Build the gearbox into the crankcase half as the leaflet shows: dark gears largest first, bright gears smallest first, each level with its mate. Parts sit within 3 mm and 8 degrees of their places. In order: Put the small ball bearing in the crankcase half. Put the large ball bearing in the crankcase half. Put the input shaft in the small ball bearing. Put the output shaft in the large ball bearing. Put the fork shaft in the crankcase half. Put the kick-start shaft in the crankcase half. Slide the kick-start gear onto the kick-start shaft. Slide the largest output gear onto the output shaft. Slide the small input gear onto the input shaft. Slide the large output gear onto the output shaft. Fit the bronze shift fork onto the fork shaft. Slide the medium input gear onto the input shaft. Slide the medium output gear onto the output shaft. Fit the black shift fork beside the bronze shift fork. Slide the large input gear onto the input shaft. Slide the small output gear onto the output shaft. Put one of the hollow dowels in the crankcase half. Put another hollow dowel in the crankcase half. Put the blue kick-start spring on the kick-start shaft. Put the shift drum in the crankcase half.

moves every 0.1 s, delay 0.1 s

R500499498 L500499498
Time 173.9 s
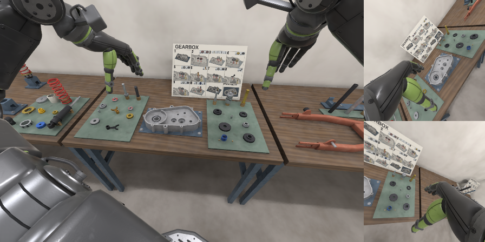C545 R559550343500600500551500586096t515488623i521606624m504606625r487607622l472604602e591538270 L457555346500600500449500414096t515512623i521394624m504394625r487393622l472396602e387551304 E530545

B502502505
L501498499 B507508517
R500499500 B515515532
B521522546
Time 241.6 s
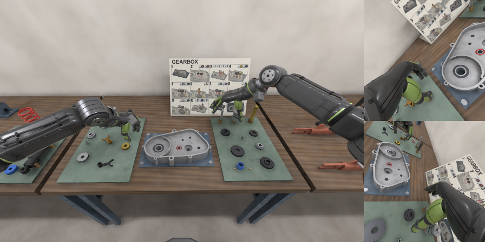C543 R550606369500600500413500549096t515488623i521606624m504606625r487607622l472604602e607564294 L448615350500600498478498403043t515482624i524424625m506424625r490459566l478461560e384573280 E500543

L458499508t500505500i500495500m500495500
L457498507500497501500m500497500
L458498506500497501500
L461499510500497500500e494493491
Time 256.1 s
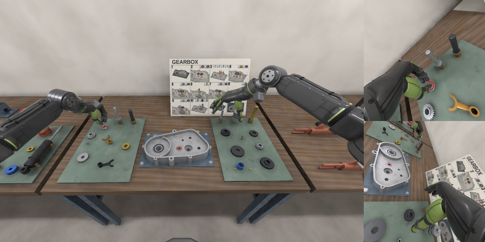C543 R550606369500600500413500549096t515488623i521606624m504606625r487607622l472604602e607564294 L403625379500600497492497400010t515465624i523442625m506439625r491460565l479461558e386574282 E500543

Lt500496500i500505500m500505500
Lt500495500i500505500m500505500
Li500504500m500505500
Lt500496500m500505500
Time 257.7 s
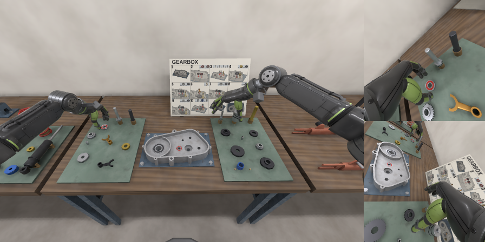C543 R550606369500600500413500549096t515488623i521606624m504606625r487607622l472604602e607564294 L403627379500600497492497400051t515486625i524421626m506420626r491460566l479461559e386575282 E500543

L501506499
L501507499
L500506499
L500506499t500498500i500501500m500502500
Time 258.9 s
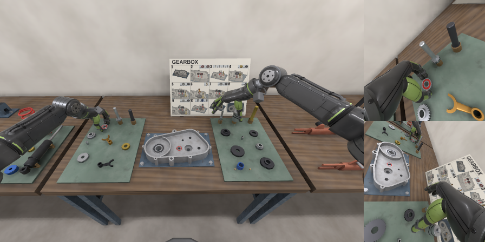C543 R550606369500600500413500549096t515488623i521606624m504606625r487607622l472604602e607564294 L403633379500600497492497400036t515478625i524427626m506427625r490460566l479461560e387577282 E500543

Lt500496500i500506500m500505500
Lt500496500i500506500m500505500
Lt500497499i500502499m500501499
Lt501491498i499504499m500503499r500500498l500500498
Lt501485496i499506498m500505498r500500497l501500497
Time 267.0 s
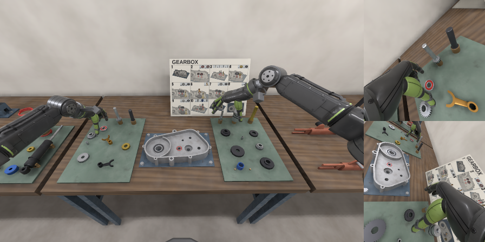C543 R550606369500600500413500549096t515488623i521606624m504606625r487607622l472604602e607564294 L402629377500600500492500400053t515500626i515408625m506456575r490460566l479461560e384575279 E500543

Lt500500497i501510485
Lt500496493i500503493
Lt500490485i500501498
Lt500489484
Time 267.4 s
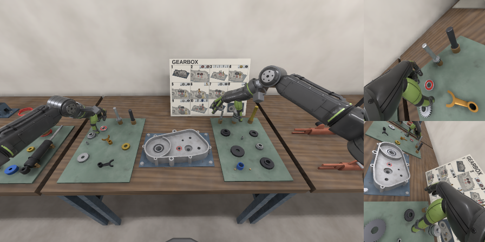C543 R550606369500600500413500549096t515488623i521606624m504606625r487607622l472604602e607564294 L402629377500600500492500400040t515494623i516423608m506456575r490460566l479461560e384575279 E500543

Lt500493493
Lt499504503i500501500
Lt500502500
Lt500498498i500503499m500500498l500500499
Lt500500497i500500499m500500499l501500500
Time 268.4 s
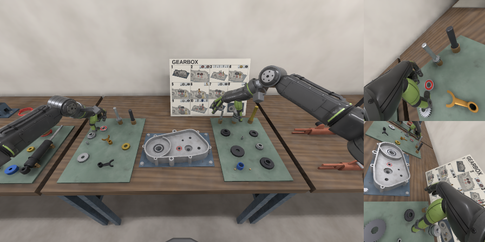C543 R550606369500600500413500549096t515488623i521606624m504606625r487607622l472604602e607564294 L402630377500600498492498400028t516483609i516425607m506456574r490460566l478461559e384576279 E500543

L500510501t499501501i500501500m500500499r500500499l501500500
L500511500t500499498i500498500m501500500r500500501
L500510499t500499498m500500501r500500501
L501507499m500500501r500500501
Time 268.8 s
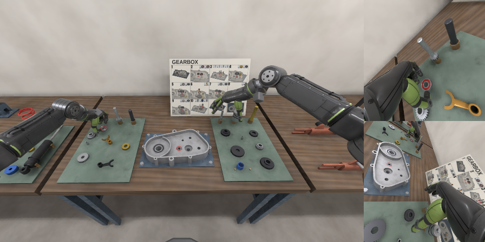C543 R550606369500600500413500549096t515488623i521606624m504606625r487607622l472604602e607564294 L402635378500600497492497400028t516483608i516424607m507456574r490460566l479461559e386577281 E500543

L501505499
L500504498
L500502499
L500501499
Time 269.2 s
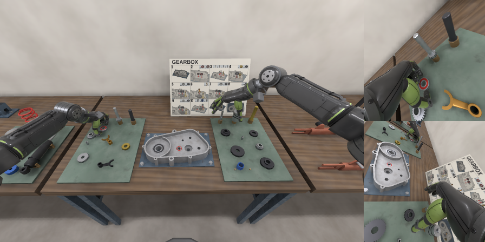C543 R550606369500600500413500549096t515488623i521606624m504606625r487607622l472604602e607564294 L402638378500600497492497400028t516483607i516424607m506456575r490460567l479461559e386579281 E500543

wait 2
Lt501495500i500504501
hold
Li500504501
Lt500498500i500504501
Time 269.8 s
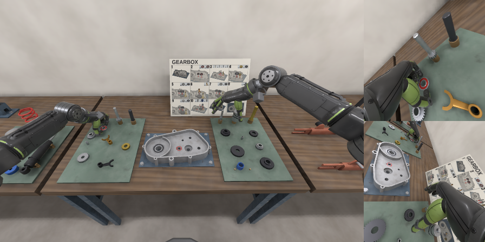C543 R550606370500600500413500549096t515488623i521606624m504606625r487607622l472604602e607564294 L402638378500600497492497400023t517479607i517426607m506456575r490460567l479461559e386579281 E500543

Li500505501
Lt500499500
Lt500501499i500501500r500500499
Lt500498499i500502499m500500498r500500498l500500499
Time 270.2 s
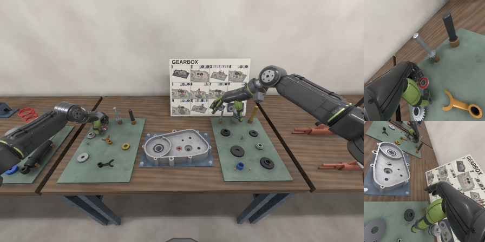C543 R550606369500600500413500549096t515488623i521606624m504606625r487607622l472604602e607564294 L402638378500600497492497400020t517478607i517431608m506456575r490460566l479461559e386579281 E500543

Lt500497499m500500497r500500497l500500497
Lt500495499i500503499m500500497r500500497
Lm500500497r500500497l501500497
Li501504500m500500497r500500497
Lm500500497r500500497l500499498
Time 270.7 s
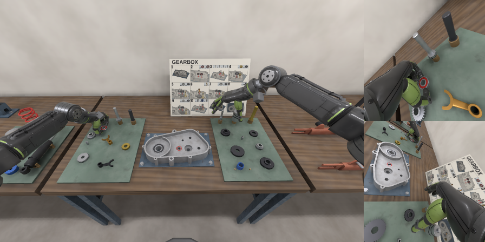C543 R550606369500600500413500549096t515488623i521606624m504606625r487607622l472604602e607564294 L402638378500600497492497400018t516477606i517431607m506456571r490460563l479461556e386579281 E500543

Lt501497499m500500497r500500497l500500498
Li500504499m500500497l500499498
L501500499
Lm500499498r500499499l500499499
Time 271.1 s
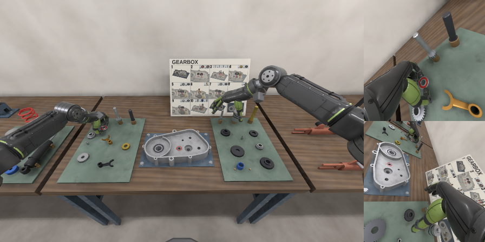C543 R550606370500600500413500549096t515488623i521606624m504606625r487607622l472604602e607564294 L402638378500600497492497400018t517476606i517431607m506456567r490460559l479460553e386579281 E500543

hold
hold
L500498499m500500499r500499499
L500496499
L500493499
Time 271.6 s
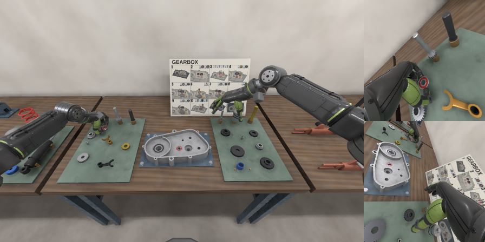C543 R550606370500600500413500549096t515488623i521606624m504606625r487607622l472604602e607564294 L402638378500600497492497400018t518476606i517431607m506455565r490459558l479459553e386579281 E500543

L501491499
L501490499
L502489499
L502489497
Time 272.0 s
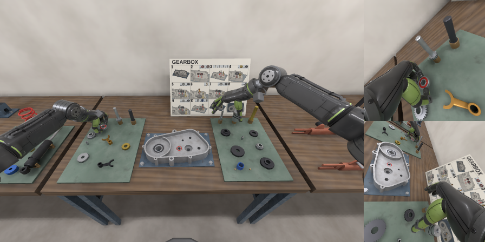C543 R550606369500600500413500549096t515488623i521606624m504606625r487607622l472604602e607564294 L402635377500600497492497400018t518476606i517431607m506455564r490459558l479459552e386578280 E500543

L501489496
L501489494e496492498
L501490494
L501494496
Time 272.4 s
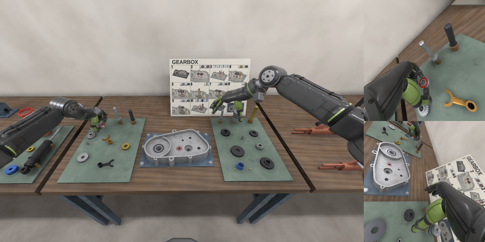C543 R550606369500600500413500549096t515488623i521606624m504606625r487607622l472604602e607564294 L403631376500600497492497400018t518476606i517431607m506455564r490459558l479459552e384576279 E500543

L500497498
hold
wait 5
Lt499498500r499499499
L501498498
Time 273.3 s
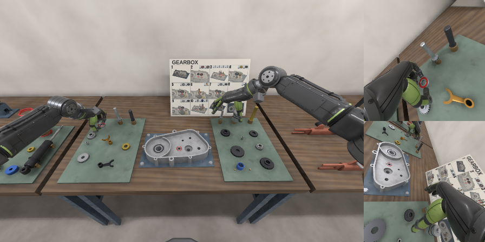C543 R547606371500600500413500549096t515488623i521606624m504606625r487607622l472604602e605563295 L400629375500600497493497400018t518476606i517431607m506455564r490459558l479459552e382574279 E500543

L502493493500501500500
L502486486500502500500
L503479479500502500500
L505476474500503500500
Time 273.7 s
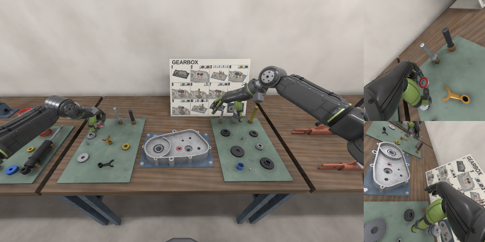C543 R547606370500600500413500549096t515488623i521606624m504606625r487607622l472604602e605563295 L401627373500600497491497400019t517476607i517431607m506455564r490458557l479459552e380573276 E500543

L513480475500505500500
L521485477500506500500
L528491480500506500500
L532495482500506500500
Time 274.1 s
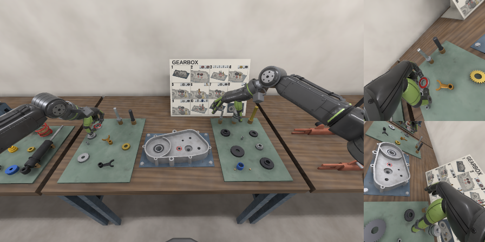C543 R548605371500600500413500549096t515488623i521606624m504606625r487607622l472604602e605563295 L406618362499600498485498401019t517476607i517431607m506455564r490458557l479459552e375569269 E500543

L535497482500507499500
L535498483499507499500
L537499487499508500500
L540499492500510500500
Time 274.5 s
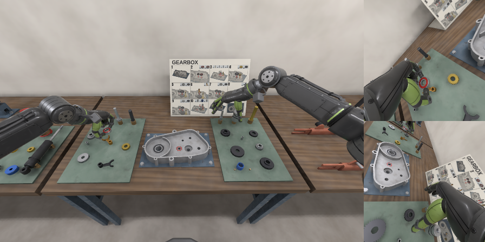C543 R547606371500600500413500549096t515488623i521606624m504606625r487607622l472604602e605563295 L421617355499600498475498403018t517476607i517431607m506455564r490458557l479459552e374570268 E500543

L541499494500511500500e509503516
L539499494500511500500
L538499495500511499500
L537499496500511499500
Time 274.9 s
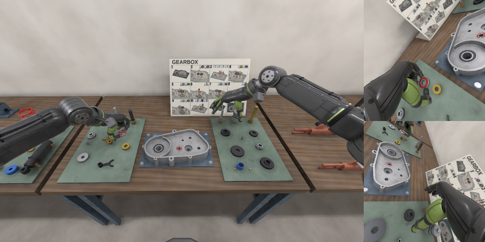C543 R550606370500600500413500549096t515488623i521606624m504606625r487607622l472604602e607564294 L441618352499600498459497409018t517476607i517431607m506455564r490458557l479459552e380572274 E500543

L537500495500510500500
L538500494500510500500
L539499494501511500500
L539498493501511500500
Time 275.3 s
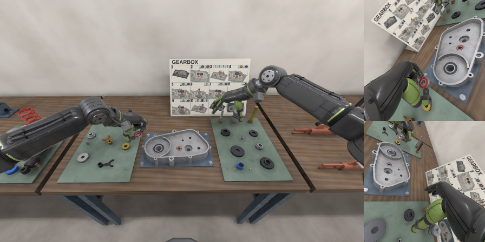C543 R550606370500600500413500549096t515488623i521606624m504606625r487607622l472604602e607564294 L457619350499600498445497416018t517476607i517431607m506455564r490458557l479459552e386575282 E500543

L539498493500510500500e519501519
L539499493500510499500
L538500493500511499500
L538501492500511500500
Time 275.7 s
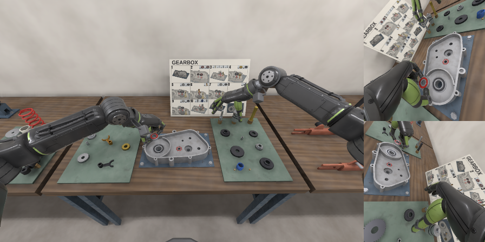C543 R547606371500600500413500549096t515488623i521606624m504606625r487607622l472604602e605563295 L472618348499600499433498426018t517476607i517431607m506455564r490458557l479459552e392576290 E500543

L538500493501511500500
L538501494501510499500
L538503495500507499500
L537506496500504500500
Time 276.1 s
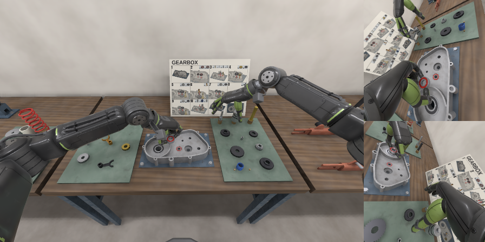C543 R547606371500600500413500549096t515488623i521606624m504606625r487607622l472604602e605563295 L489619345499600499421498438018t517476607i517431607m506455564r490458557l479459552e403578298 E500543

L532512498e526505513
L525516499
L515517499
L506517498
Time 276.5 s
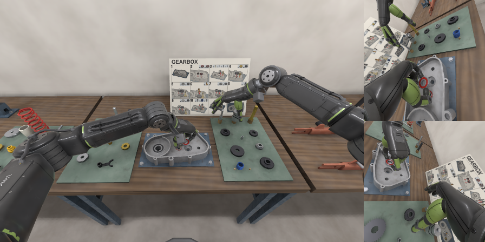C543 R550606369500600500413500549096t515488623i521606624m504606625r487607622l472604602e606564294 L506624344498600499419498442018t517476607i517431607m506455564r490458557l479459552e416581303 E500543

L501514498
L500509499
L500504499
hold
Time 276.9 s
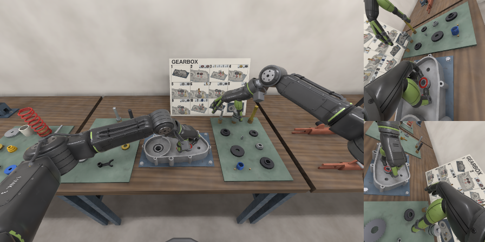C543 R550606369500600500413500549096t515488623i521606624m504606625r487607622l472604602e606564294 L508631344498600499419498441018t517476607i517431607m506455564r490458557l479459552e418585302 E500543

hold
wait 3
L498499500
hold
hold
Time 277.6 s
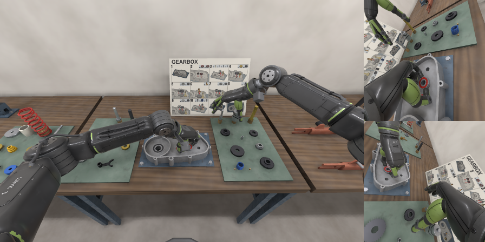C543 R550606369500600500413500549096t515488623i521606624m504606625r487607622l472604602e606564294 L507631344499600499419498441018t517476607i517431607m506455564r490458557l479459552e417585302 E500543

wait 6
L499499500
L499500500
L499500500
L499500500
L499500500
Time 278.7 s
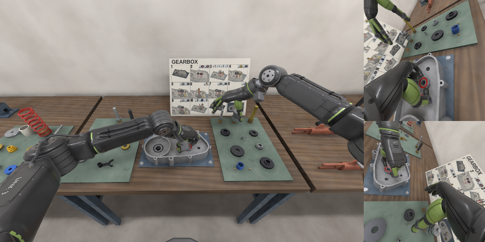C543 R550606369500600500413500549096t515488623i521606624m504606625r487607622l472604602e606564294 L507632344499600499419498441018t517476607i517431607m506455564r490458557l479459552e417585302 E500543

hold
hold
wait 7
L499500498
hold
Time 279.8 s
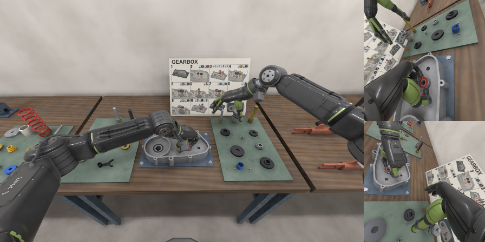C543 R550606369500600500413500549096t515488623i521606624m504606625r487607622l472604602e606564294 L507632344499600499419498441018t517476607i517431607m506455564r490458557l479459552e418585302 E500543

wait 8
L500500499
L499500500
hold
hold
hold
L499500499
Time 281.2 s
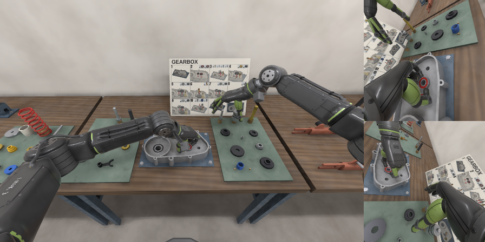C543 R550606370500600500413500549096t515488623i521606624m504606625r487607622l472604602e606564294 L507632344499600499419498441018t517476607i517431607m506455564r490458557l479459552e417585302 E500543

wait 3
Lt500498499i500502500
Lt500499500i500501500
L499499499t500502500i500498500
Lt499504500i499496500
Lt498506501i499494500m500500502r500501502l500501501
L499498500t499505500i499494501m500501505r500501504l501502503
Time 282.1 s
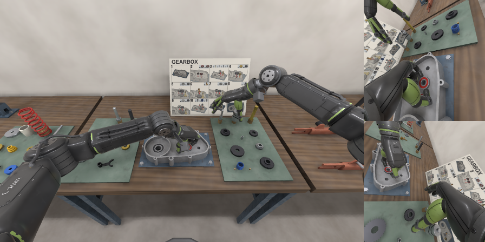C543 R550606370500600500413500549096t515488623i521606624m504606625r487607622l472604602e606564294 L507632344499600499419498441023t516479607i517429607m506455564r490458557l478459552e417585302 E500543

L500495499t499503500i499494501m500501507l501502503
L500493499t501501499m500500506l500501504
L500491499t501499499i500499500m500500504r500500502l500500503
L500491500i500502500m500500503r500500502l500500503
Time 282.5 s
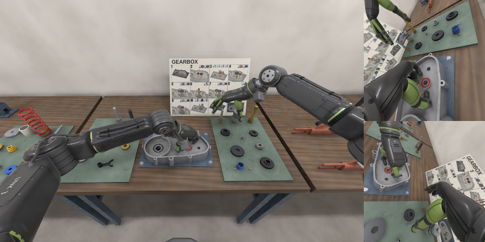C543 R550606369500600500413500549096t515488623i521606624m504606625r487607622l472604602e606564294 L507630344498600499419498441029t516483607i516422608m506456572r490459561l479461557e417585302 E500543

L500494500r500500502
L500497499r500500502
Lr500500502l500500501
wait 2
Lr500501501
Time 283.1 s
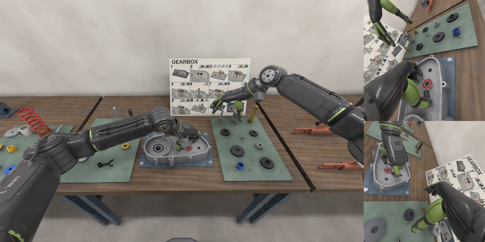C543 R550606369500600500413500549096t515488623i521606624m504606625r487607622l472604602e606564294 L507629344499600499419498441027t516482606i516424608m506456574r490460566l478461559e418584302 E500543

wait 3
L500499503t500496500i500505500
L501498506i501505500
L501499508i501505500
L501500508t501498500i501505500
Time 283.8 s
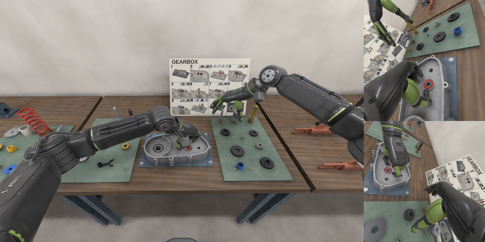C543 R550606369500600500413500549096t515488623i521606624m504606625r487607622l472604602e606564294 L508629346499600499419498441022t516479606i517428608m506456574r490460566l478461559e418583303 E500543

L500501504
L499502500t500498500
L498503499t500497500
L498503499t500496500
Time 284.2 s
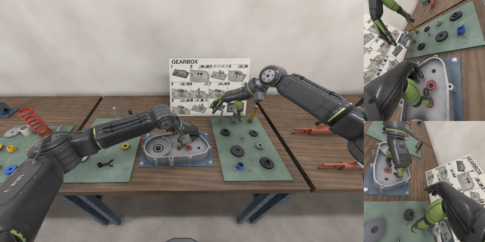C543 R550606369500600500413500549096t515488623i521606624m504606625r487607622l472604602e606564294 L508629348499600499419498441018t517477606i518433608m506456574r490460566l478461559e420584303 E500543

L499502499t500499499i500503499m500500499r500500499
L499501499t501499500i499500500m499500500r501500500
L498501499t500499500i500502499m500500499r500500499
Lt501499501i500499500m500500501r500500501
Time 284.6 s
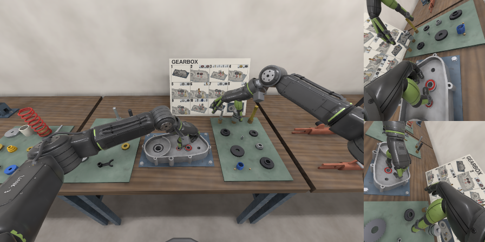C543 R550606369500600500413500549096t515488623i521606624m504606625r487607622l472604602e606564294 L508631348499600499419498441014t517474605i517434607m506457574r490460565l478461559e420584303 E500543

L498501500
hold
hold
hold
Lt499501502
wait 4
L498502499t499501501
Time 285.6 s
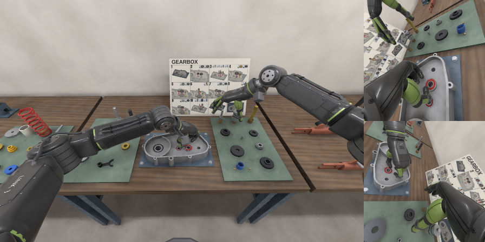C543 R550606370500600500413500549096t515488623i521606624m504606625r487607622l472604602e606564294 L508630349499600499419498441013t518473606i517433607m506457575r490460566l478461559e419584303 E500543

L498502498
L498503497t498501501
L497503497
L497503496t499502502
L498503495
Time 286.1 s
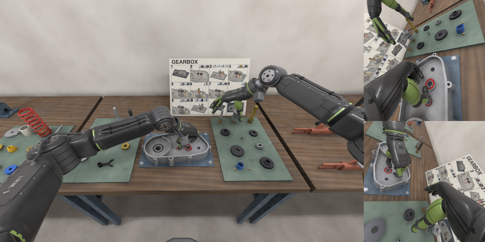C543 R550606370500600500413500549096t515488623i521606624m504606625r487607622l472604602e606564294 L507631348499600499419498441012t517471606i517433607m506457575r490460566l478461559e419584303 E500543

L499503495
L499503495t501504503
hold
Lt502505503
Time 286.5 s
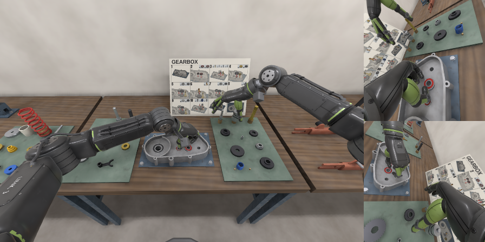C543 R550606369500600500413500549096t515488623i521606624m504606625r487607622l472604602e606564294 L507630347499600499419498441012t515471606i517433607m506457575r490460566l478461559e418585303 E500543

hold
Lt503505503
Lt503505503
hold
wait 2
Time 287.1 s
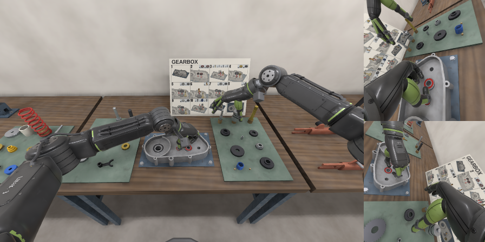C543 R550606369500600500413500549096t515488623i521606624m504606625r487607622l472604602e606564294 L507630347499600499419498441014t517473606i517433607m506457575r490460566l478461559e418584303 E500543

hold
L499502498t503504503
L500500498
L501498499t502504503
L501497499
L502498499
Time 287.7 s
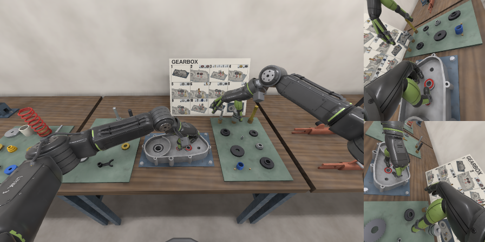C543 R550606369500600500413500549096t515488623i521606624m504606625r487607622l472604602e606564294 L508630347498600499419498441015t519475608i517433607m506457575r490460566l478461559e419584303 E500543

L503500499t500501500
L502502499t499500499
L500503499t499499499
Lt499498499
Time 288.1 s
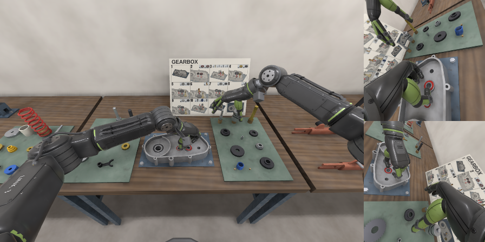C543 R550606369500600500413500549096t515488623i521606624m504606625r487607622l472604602e606564294 L509630347498600499419498441017t519476608i517433607m506457575r490460566l478461559e420584303 E500543

L497502500
Lt499498499
L496501501
L496501501t498498500
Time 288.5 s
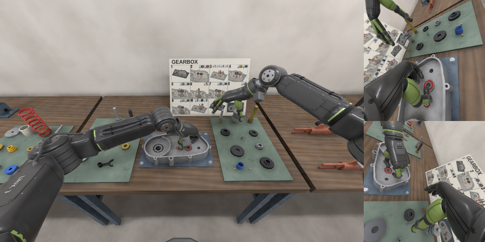C543 R550606370500600500413500549096t515488623i521606624m504606625r487607622l472604602e606564294 L508630347498600499419498441015t518475606i517433607m506457575r490460566l478461559e420585303 E500543

L496500500
L497500499
L497500499
hold
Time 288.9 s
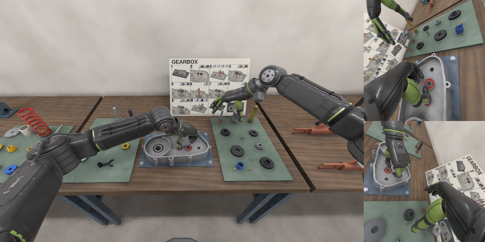C543 R550606369500600500413500549096t515488623i521606624m504606625r487607622l472604602e606564294 L507630347498600499419498441012t517472606i517433607m506457575r490460566l478461559e419585303 E500543

hold
Lt499502501
hold
hold
Lt500502501
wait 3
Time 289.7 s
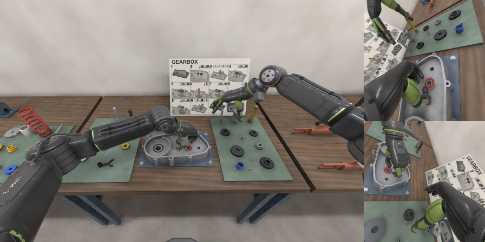C543 R550606369500600500413500549096t515488623i521606624m504606625r487607622l472604602e606564294 L507630347498600499419498441013t516473606i517433607m506457575r490460566l478461559e418584303 E500543

L499500499t501502501
hold
L499498499
L499495499
L503490501
L507486504t500502500i500497500
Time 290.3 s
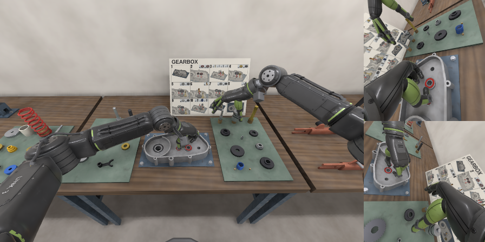C543 R550606369500600500413500549096t515488623i521606624m504606625r487607622l472604602e606564294 L507629347498600499419498441015t517474607i517433607m506457575r490460566l478461559e418584303 E500543

L510485504t498511502i498487503
L509486504t498511502i498487503e510490507
L506490503t498509502
hold
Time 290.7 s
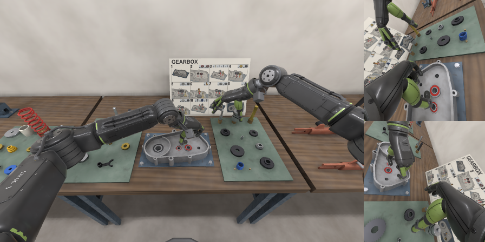C543 R550606369500600500413500549096t515488623i521606624m504606625r487607622l472604602e606564294 L511624349498600499419498441031t516485609i516421610m506457575r490460566l478461559e422581305 E500543

hold
hold
L500500499
L500502499
hold
